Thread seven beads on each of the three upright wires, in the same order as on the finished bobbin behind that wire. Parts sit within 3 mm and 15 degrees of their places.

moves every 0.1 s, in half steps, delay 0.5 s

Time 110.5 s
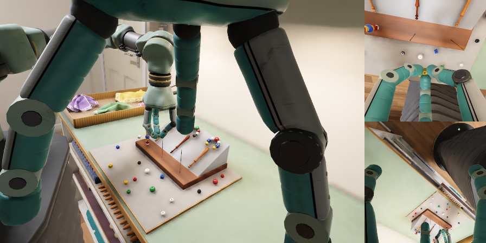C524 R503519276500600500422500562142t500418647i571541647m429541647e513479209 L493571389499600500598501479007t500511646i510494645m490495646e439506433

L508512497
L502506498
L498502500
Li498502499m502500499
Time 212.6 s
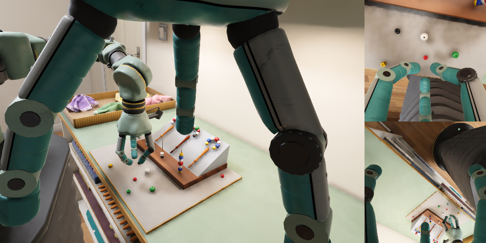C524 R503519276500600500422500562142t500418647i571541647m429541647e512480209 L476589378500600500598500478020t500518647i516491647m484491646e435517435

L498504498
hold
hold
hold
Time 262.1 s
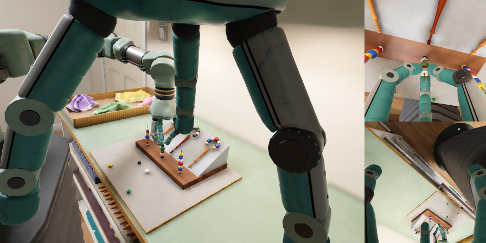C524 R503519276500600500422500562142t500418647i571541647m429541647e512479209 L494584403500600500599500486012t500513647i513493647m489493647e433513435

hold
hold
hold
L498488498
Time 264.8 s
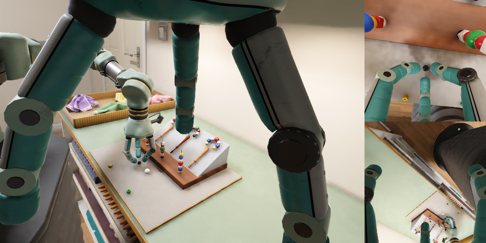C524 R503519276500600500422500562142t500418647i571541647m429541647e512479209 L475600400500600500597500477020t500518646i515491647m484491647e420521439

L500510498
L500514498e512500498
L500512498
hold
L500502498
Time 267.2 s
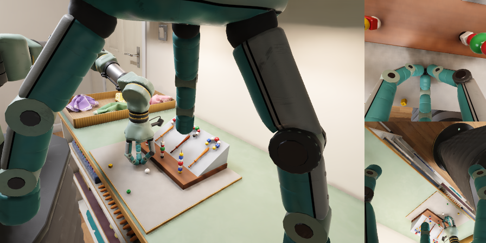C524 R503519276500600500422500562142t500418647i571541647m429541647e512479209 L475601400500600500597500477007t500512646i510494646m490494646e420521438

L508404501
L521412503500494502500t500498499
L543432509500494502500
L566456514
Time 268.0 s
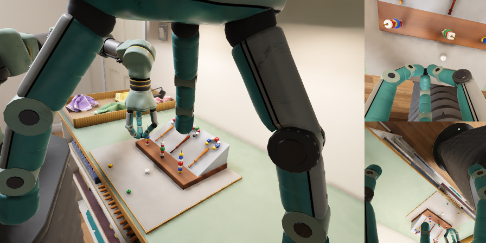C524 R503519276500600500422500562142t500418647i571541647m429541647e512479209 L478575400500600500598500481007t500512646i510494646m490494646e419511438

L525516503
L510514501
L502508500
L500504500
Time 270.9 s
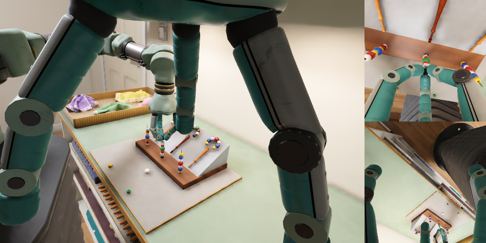C524 R503519276500600500422500562142t500418647i571541647m429541647e512479209 L494581403499600500599500485007t500512646i509494646m490494646e432511436

Lt500502500i501499500m499499500
Lt500503500i503499500m497498500
Lt500504500i504498500m496498500
Lt500505500i506497500m495497500
Lt500504501m495498501
Lt500503501i504498501m496498501
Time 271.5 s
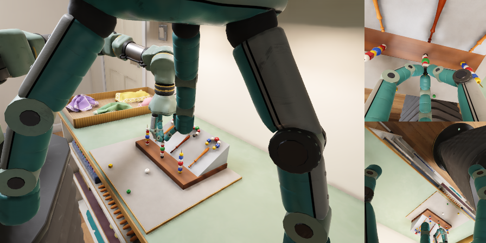C524 R503519276500600500422500562142t500418647i571541647m429541647e512479209 L494581403500600500599500485008t500512646i510494646m490494646e432512436

hold
Lt500501500
hold
hold
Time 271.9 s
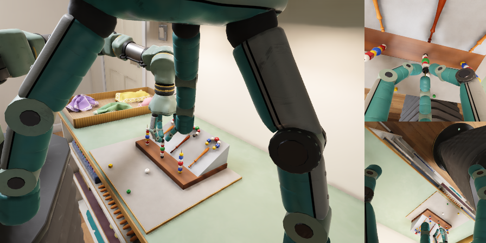C524 R503519276500600500422500562142t500418647i571541647m429541647e512479209 L494581403500600500599500485018t500517646i514492646m486492646e432512436

L496490501
L496480501
L498456498
L499436496t500504500i504498500m497498500
L499416494t500512500i511494500m489494500
L493406491t500520500i518490500m482490500
L472404487t500525500i522487500m478487500
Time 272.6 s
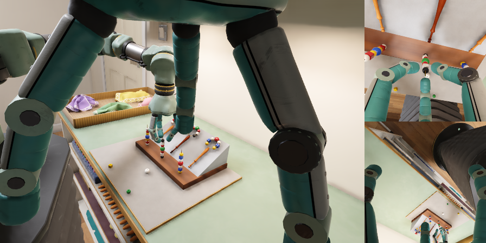C524 R503519276500600500422500562142t500418647i571541647m429541647e512479209 L494581403499600500599500485023t500520647i517490647m483490647e432512436

L450408484t500527500i524486500m476486500
L431416483t500527500i525485500m475485500
L423422482t500528500i525485500m475485500
L427432483t500524500i524486499m476486499
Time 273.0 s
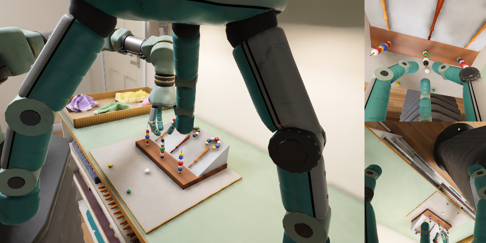C524 R503519276500600500422500562142t500418647i571541647m429541647e512479209 L494573403500600500599500485031t500524647i520489647m480489647e431508435

L436444486t500515500i517490499m483490499
L452460490t500508500i509495499m491495499
L467472492t500506499
L479484495t500503499
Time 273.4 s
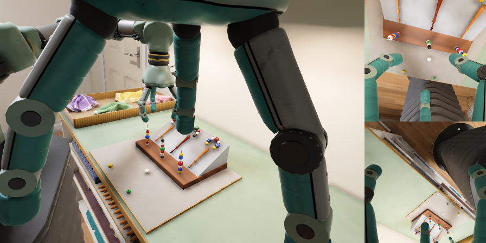C524 R503519276500600500422500562142t500418647i571541647m429541647e512479209 L488558401500600500599500485092t500555647i546473647m454473647e426502436

L488488498
hold
hold
hold
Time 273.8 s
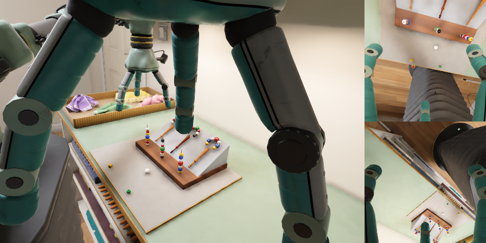C524 R503519276500600500422500562142t500418647i571541647m429541647e512479209 L476548399500600500599500485142t500580647i571459647m429459647e418499437

hold
hold
hold
hold
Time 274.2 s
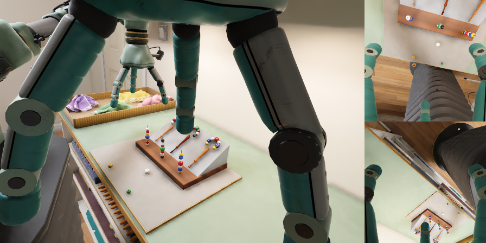C524 R503519276500600500422500562142t500418647i571541647m429541647e512479209 L474547399500600500599500485142t500582646i571459647m429459647e417499437

hold
hold
hold
hold
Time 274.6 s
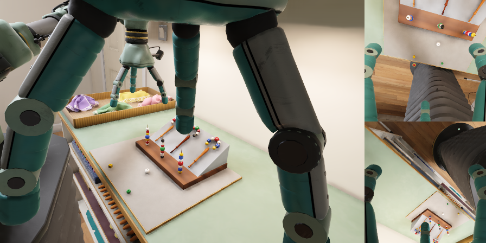C524 R503519276500600500422500562142t500418647i571541647m429541647e512479209 L474547399499600500599500485142t500582646i571459647m429459647e417499437

hold
hold
hold
hold
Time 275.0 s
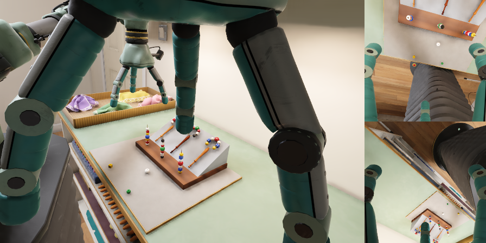C524 R503519276500600500422500562142t500418647i571541647m429541647e512479209 L474547399500600500599500485142t500582646i571459647m429459647e417499437

done
